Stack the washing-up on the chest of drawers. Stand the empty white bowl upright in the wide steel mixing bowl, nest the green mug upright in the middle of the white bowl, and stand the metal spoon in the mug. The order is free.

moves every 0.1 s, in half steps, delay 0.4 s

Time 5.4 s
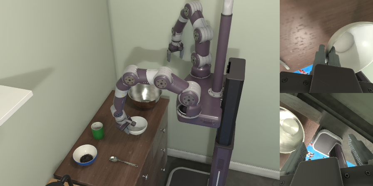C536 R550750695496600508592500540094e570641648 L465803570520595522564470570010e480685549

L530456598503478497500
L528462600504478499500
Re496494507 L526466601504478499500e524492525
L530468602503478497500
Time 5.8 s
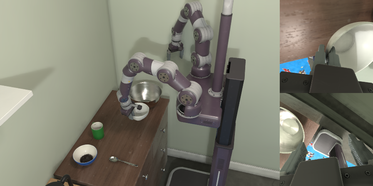C536 R550750696496600508592500540094e570641648 L471792590516595525551470581010e488674561

L535466603502478500500
L539472604502478500500
L536476607504478499500
L535488605504478499500
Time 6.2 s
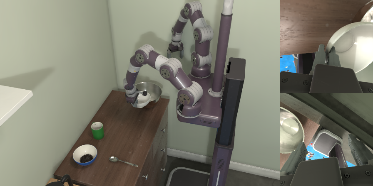C536 R550750696496600508592500540094e569640649 L477784611512595528536469588010e498670572

L532500599504478499500
L524518576504482499500
L514530550504486499500
L506520523
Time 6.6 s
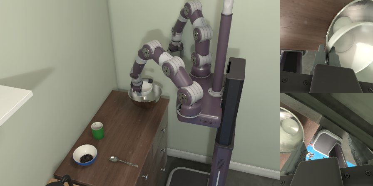C536 R550750696496600508592500540094e569640649 L484779634506595529521470593010e507669584

L501504506504498501500
hold
hold
L506520507496500499500
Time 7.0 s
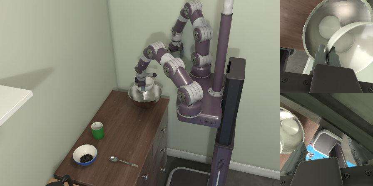C536 R550750696496600508592501540094e569640649 L490783651503595530507470595010e513677593

L510550514488498501500
L507580513480498503500
L502594508480500503500
L500588502488500501500
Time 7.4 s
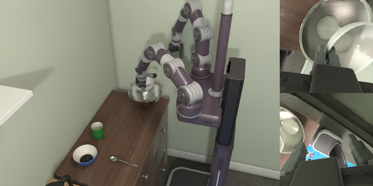C536 R550750696496600508592501540094e569640649 L490784652502595531507469595010e513678593

L500570500
L501550498
L501534498
L502524500
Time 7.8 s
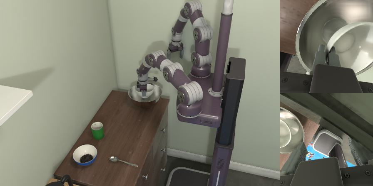C536 R550750696496600508592501540094e569640649 L491801654501599516506484599010e514697600

L501520498
L500510498
L500502498502500501515
L501500498500500500507
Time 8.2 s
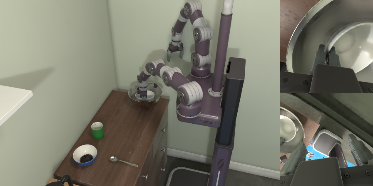C536 R550750696496600508592501540094e569640649 L491814654501599514506486599010e514712600

L501498498500500500500
L501498498
L501498498500500500515
hold
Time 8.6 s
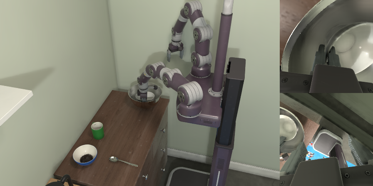C536 R550750696496600508592501540094e569640649 L490817655501599515506485599012e514713600

hold
hold
hold
hold
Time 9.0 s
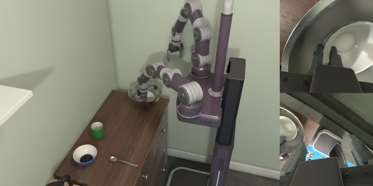C536 R550750696496600508592501540094e569640649 L491817655501599515506485599028e514713600

hold
hold
L501498496
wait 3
L501482496
L501464494
L498444490
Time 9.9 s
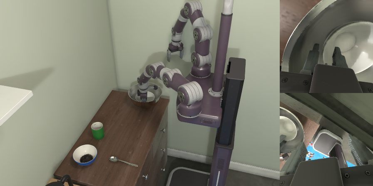C536 R550750696496600508592501540094e569640649 L491817654501599515506485599032e514713600

L494430485
L484416477
L473408465500502500540
L464412451499502504540
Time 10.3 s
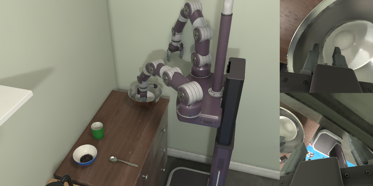C536 R550750696496600508592501540094e569640649 L490812654501599515506485599032e514709600

L457422440498504509540
L449434432498506509522
L440444428498506509500
L433454428496506511500
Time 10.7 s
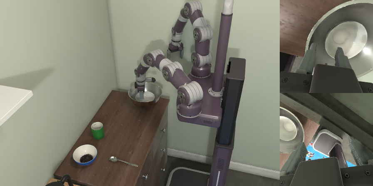C536 R550750696496600507592501540094e569640649 L486794648500599516507484599059e512691597

L430460424497506513500
L428468421497506513500
L427476419496506511500
L425486419496508511500
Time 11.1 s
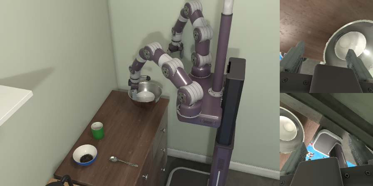C536 R550750696496600507592501540094e569640649 L474781634494599515512485598094e507675588

L424492422496506511500
L425502425497506513500
L425508425497506513500
L425516425497506513500
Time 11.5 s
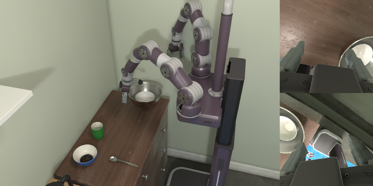C536 R550750696496600507592501540094e569640649 L458775617486598514518488598094e502667578

L427522429497506513500
L427532435497506513500
L424542442497506513500
L425554452497506513500
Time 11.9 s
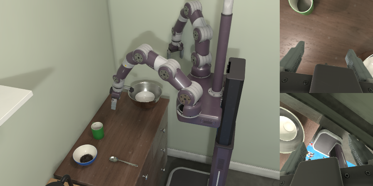C536 R550750696496600508592501540094e569640649 L442776601479597514524491597094e494668569

L430564465497506513500
L448564480496504511500
L468554493498504509500
L483530498499502506500
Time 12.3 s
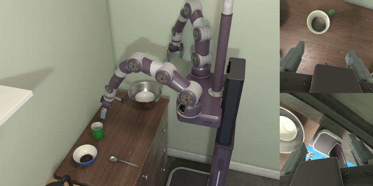C536 R550750696496600508592501540094e569640649 L426784589471595513529496596094e486676562

L495510497
L501500498
hold
L500502500
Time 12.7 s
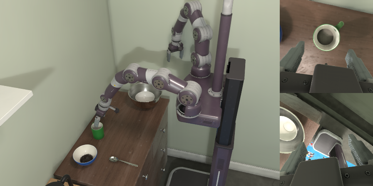C536 R549750696496600508592501540094e569640649 L416797585466593512532499595094e480691560

L492522502500500502500
L483544506
L477558508
L475562508
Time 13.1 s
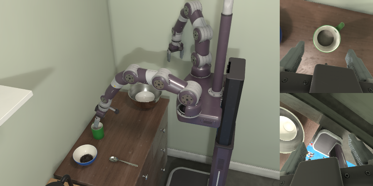C536 R550750696496600508592501540094e569640649 L415797585465593512532500595094e479692560

L482552504
L488536503
L490526502
L492520502
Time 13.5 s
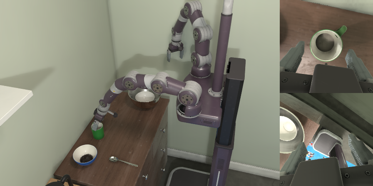C536 R550750696496600508592501540094e569640649 L411809587465593512532500595094e478708561

L496510501
hold
hold
L501498498500500502460
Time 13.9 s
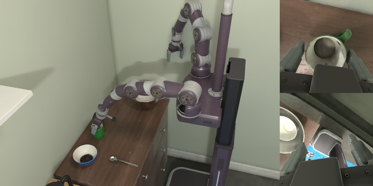C536 R550750696496600508592501540094e569640649 L408816588465593512532500595094e478717560

L501498498500500500460
L501498498500500500460
L501498498500500500490
L501498498500500500490
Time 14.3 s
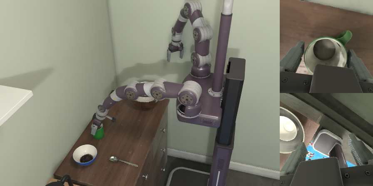C536 R550750696496600508592501540094e569640649 L408816589464593512532500595094e479720560

L501498498500498500490
hold
hold
hold
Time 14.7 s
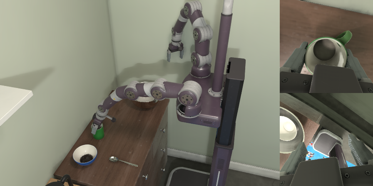C536 R550750696496600508592501540094e569640649 L408816589464593512532500595080e479720560

hold
L501488498
L504474499500500502500
L511452510500502502500
L524436525500508500500
L540430540500516500500
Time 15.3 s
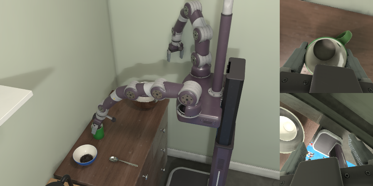C536 R550750696496600508592501540094e569640649 L408816589464593512532500595080e479720560

L554434553500524500500
L562442561500530500500
L567448566500532498500
L568452570500532498500
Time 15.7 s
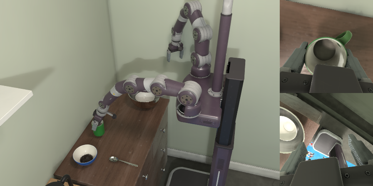C536 R549750696496600508592500540094e569640649 L410808591464592513534500594080e479708562

L568452570500532500500
L573458571500530500500
L575462573500530500500
L575464573501532498500
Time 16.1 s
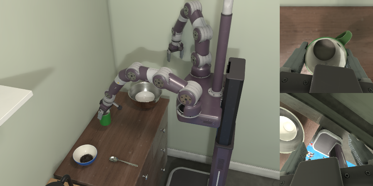C536 R550750696496600508592500540094e569640649 L423796604467592520553501585080e484692568

L574466571501532498500
L573468573500532500500
L571466575500532500500
L571466575502532500500
